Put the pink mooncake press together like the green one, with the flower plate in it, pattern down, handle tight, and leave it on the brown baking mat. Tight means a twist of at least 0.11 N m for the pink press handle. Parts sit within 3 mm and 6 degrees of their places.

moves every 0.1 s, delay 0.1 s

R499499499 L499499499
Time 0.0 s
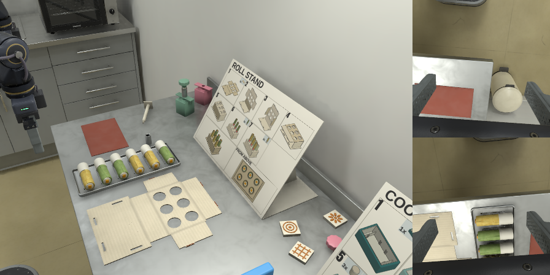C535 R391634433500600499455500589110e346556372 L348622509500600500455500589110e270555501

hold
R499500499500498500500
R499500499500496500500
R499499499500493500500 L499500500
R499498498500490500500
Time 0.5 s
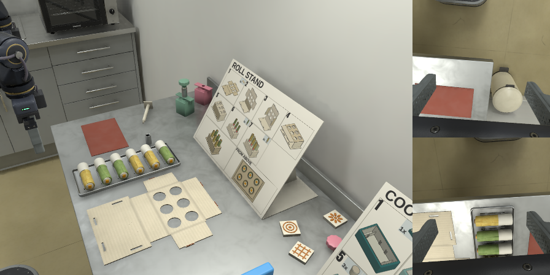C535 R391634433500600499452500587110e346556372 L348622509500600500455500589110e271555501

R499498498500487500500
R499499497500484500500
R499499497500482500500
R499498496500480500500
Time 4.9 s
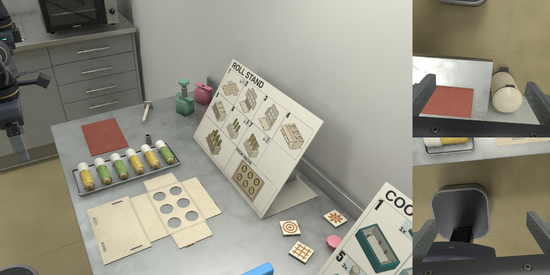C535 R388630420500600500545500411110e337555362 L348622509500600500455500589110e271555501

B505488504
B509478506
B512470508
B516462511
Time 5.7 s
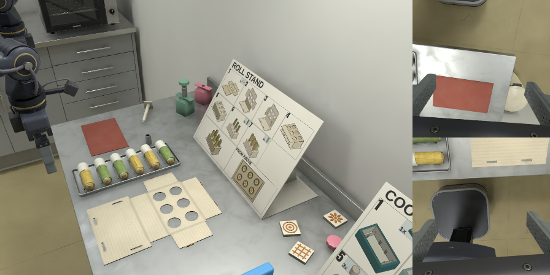C535 R409630408500600500550500413110e359555350 L364622496500600500450500587110e286555485

B527435519
B528433519
B529433519
B530432520
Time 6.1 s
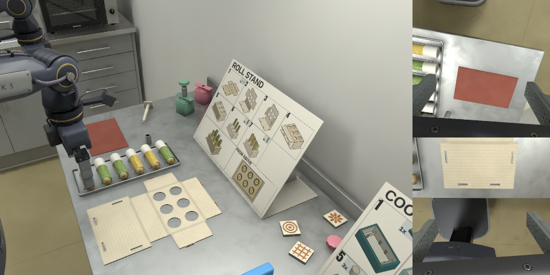C535 R432630396500600500554500416110e384555336 L382622481500600500446500584110e304555467

B529433519
B528435519
B526439518
B523445516
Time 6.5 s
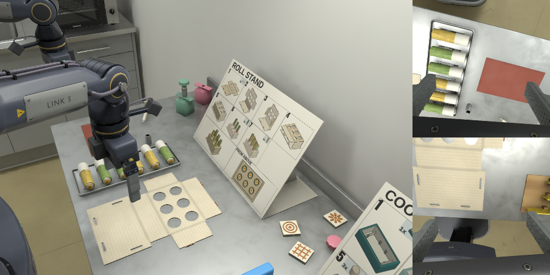C535 R456630386500600500559500419110e412555323 L402622468500600500441500581110e325555449

B522448515
B519455513
B515464510
B512471508
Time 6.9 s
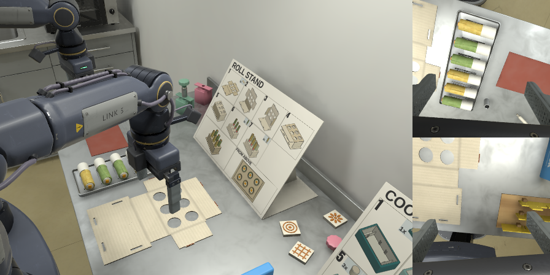C535 R475630379500600500562500422110e433555314 L417622459500600500438500578110e341555436

B509479506
B506487504
hold
hold
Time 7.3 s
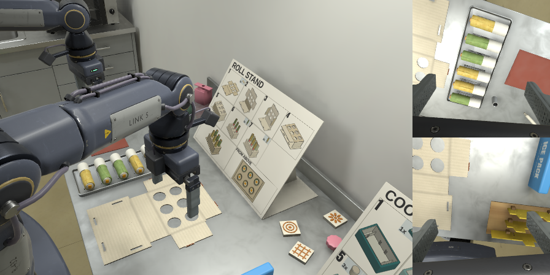C535 R482630376500600500563500423110e443555310 L423622455499600500437500577110e348555431

hold
hold
hold
R511503503502501498460
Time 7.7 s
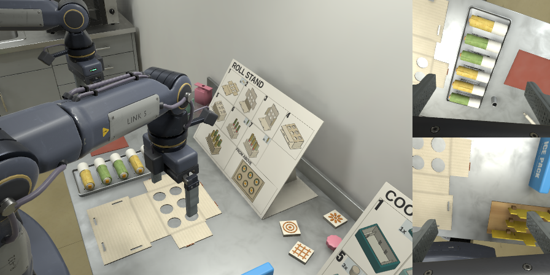C535 R481630377500600500563500423110e443555310 L422622456500600500437500577110e349555431

R523507507504501495460
R536511510505502492460
R542512511506502491461
R545513511507502490500
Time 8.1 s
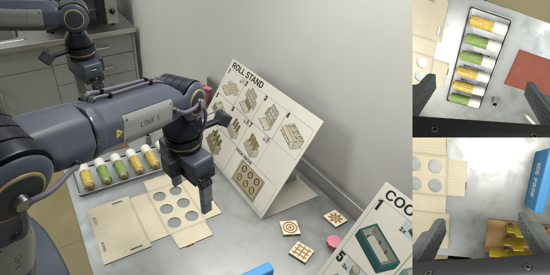C535 R492633380508600505562499421082e446556312 L422622456500600500437500577110e349555431

R546513510508502489500
R546512510508503489500
R547511511508503490500
R548512512507503490500
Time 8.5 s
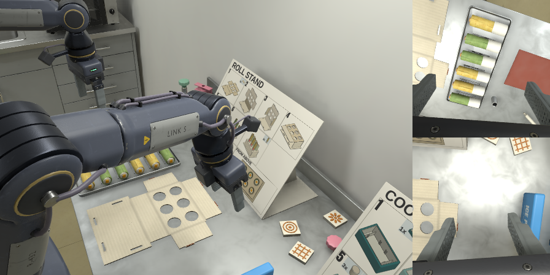C535 R511639385522596515559499419064e452558317 L422622456500600500437500577110e348555431

R547512513507502489500
R545512512507502489500
R546513510508502489500
R545511510508503489500
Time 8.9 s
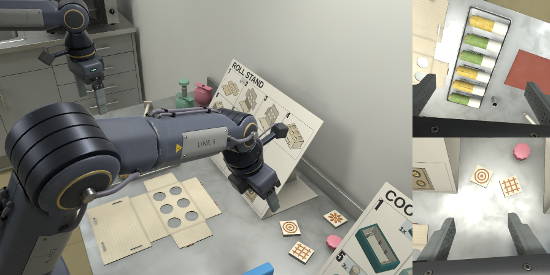C535 R531645390536591523556499417064e460561322 L422622456500600500437500577110e348555431

R547509512508503489500
R548509513508503489500
R546509512507502490500
R534507508506502492500
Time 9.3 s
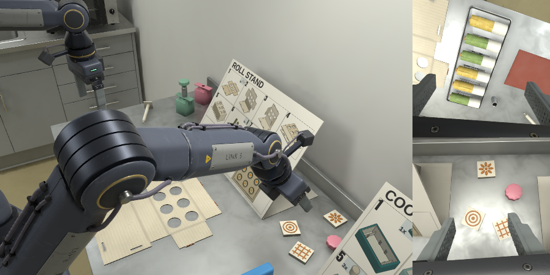C535 R548649394548583530553500415064e468567328 L422622456500600500437500577110e348555431

R523505505504501494500
R510502502
R503500501501500498500
hold
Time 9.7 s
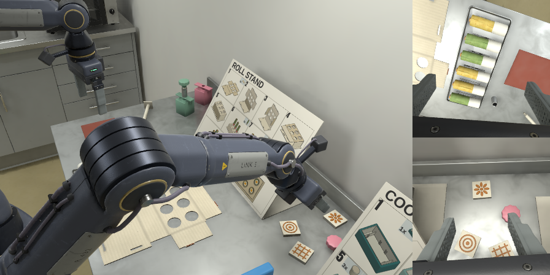C535 R559651397555577533552500414064e474571331 L422622456500600500437500577110e348555431

hold
hold
hold
R506503503500500501503
R513507507499501502500
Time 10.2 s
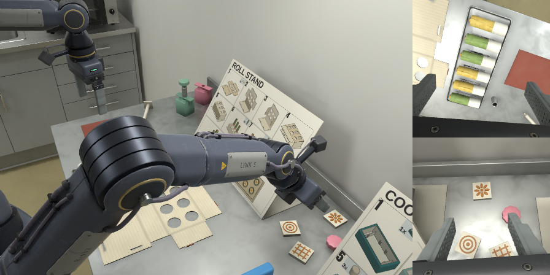C535 R559651397555576534552500414064e473571331 L422622456500600500437500577110e348555431

R519513511498501503500
R521516513498501503500
R522520512498500503503
R521521510498500503495
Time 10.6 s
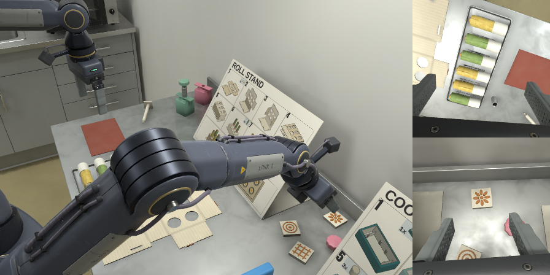C535 R567657402552580531551500414067e480578336 L422622456500600500437500577110e348555431

R521523510498501503500
R520524512499501503500
R519526511499500503505
R516525509499500503500
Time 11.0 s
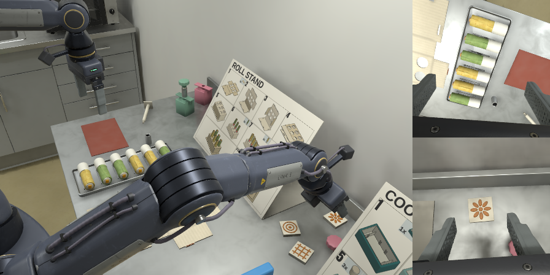C535 R576668406548583529550501413062e489591343 L422622456500600500437500577110e348555431

R511520507
R506513504499500501500
R501506501
hold
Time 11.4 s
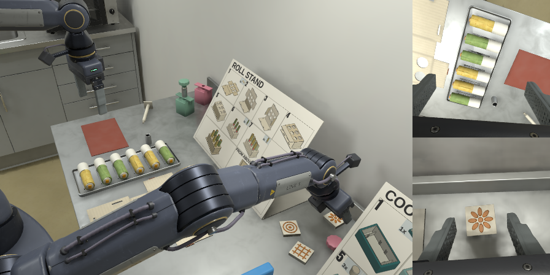C535 R581675409545585527550501414062e493603348 L422622456500600500437500577110e348555431

R499499500
hold
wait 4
R499498500
hold
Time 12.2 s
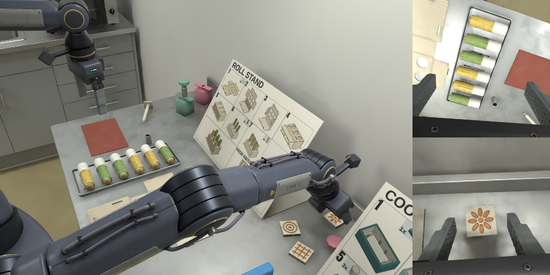C535 R581676409545585527550501414062e493603348 L422622456500600500437500577110e348555431

hold
hold
R500502500
R500505501
R501509501
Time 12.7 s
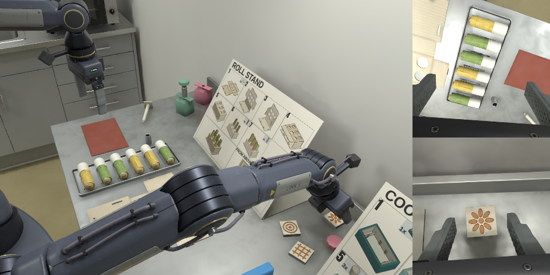C535 R581676409545585527550501414062e493604348 L422622456500600500437500577110e348555431

R502510502
R502511502500500499500
R501511503
R501508502
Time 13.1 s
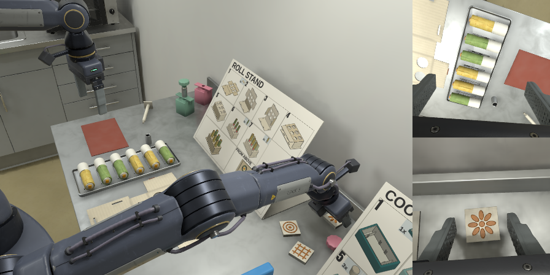C535 R582681410546585527550500414062e494607350 L422622456500600500437500577110e348555431

R501505502
R500502501
R499500500
hold
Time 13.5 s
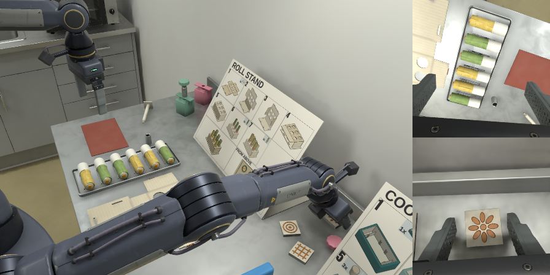C535 R582683411546585527550500414062e495610351 L422622456500600500437500577110e348555431

hold
R499499499500499500492
hold
R499499499500500500500
hold
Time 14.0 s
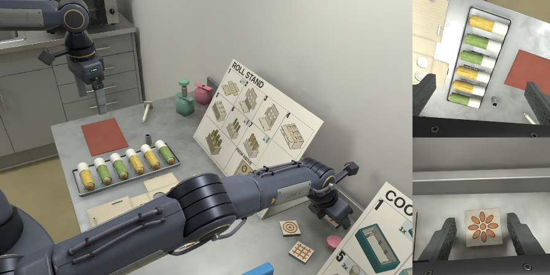C535 R582683411546585527551500414062e495610351 L422622456500600500437500577110e348555431

R499499500500500500492
hold
R499499500500500500492
hold
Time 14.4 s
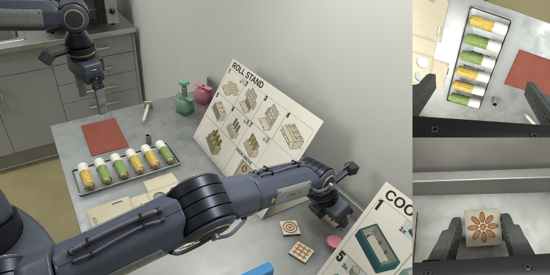C535 R583683411546585527551500414043e495610351 L422622456500600500437500577110e348555431

R499499499500500500492
hold
hold
hold
R497488499 L501498498499500499460
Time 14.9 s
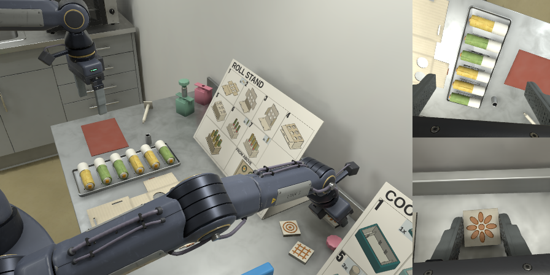C535 R583683411546585527551500414043e495610351 L422622456500600500437500577110e348555431

R494477497 L503496497499500497460
R489469494 L504495496498500496460
R484469491 L505494495498500495500
R478469490 L506494495497500495471
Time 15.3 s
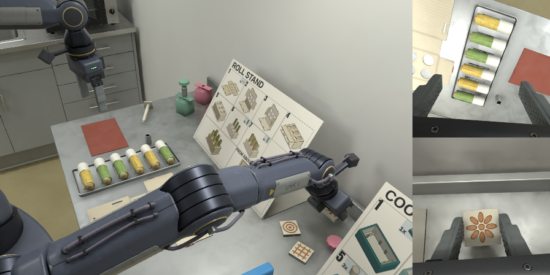C535 R580674409546585527551500414043e493603349 L424621455504600498437504577087e348555431

R473470488 L507494495497499495500
R470471487e480461486 L506494495497499494500
R471473486500499499500 L506493494497500494500
R470473487501498499500 L505493494497500495500
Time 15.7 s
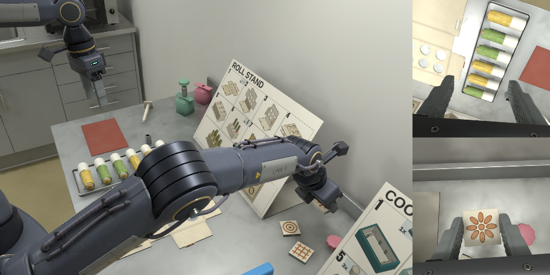C535 R569662405546584528551500414043e487588342 L427619453511599494437512577065e347555430

R470474487501497499500 L506493495498500495500
R470474488501497499500 L507493496498500494500
R468474488501497499500 L506493496497500494500
R468476489502497500500 L506493496497500495500
